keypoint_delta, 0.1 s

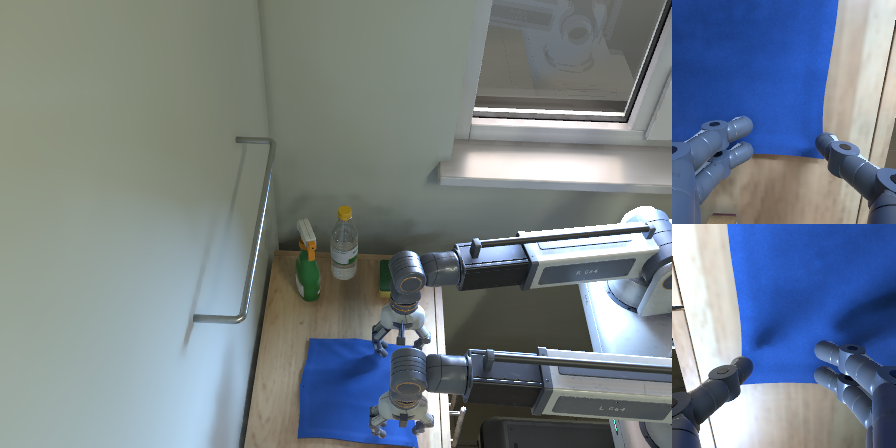R 141 1329 879, 0 100 -6, -100 0 7, 50, tips 0 -34 146, 12 33 147, -12 33 147. L 130 1329 688, 0 100 7, 100 0 -7, 50, tips 0 34 146, 12 -33 146, -12 -33 146. Camera 1360, 0 73 69, 100 0 0

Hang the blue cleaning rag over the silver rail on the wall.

R500512500503499500494499500t500500500i500500500m500500500 L500512500495499500504499499t500500500i500500500m500500500
